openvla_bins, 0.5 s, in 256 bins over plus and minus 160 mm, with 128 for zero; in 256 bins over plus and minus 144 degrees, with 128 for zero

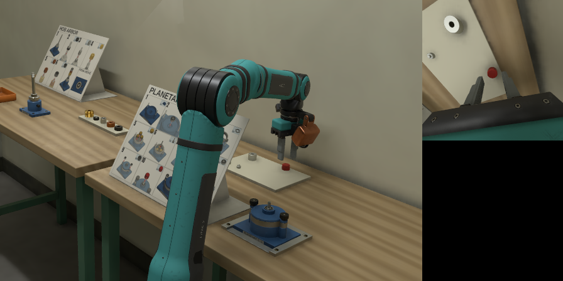R 241 46 1825, -5 94 33, 85 -13 50, 40. Base. Camera 696, 5 -94 -33

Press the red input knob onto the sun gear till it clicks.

126 151 135 128 128 128 92 128 128 128
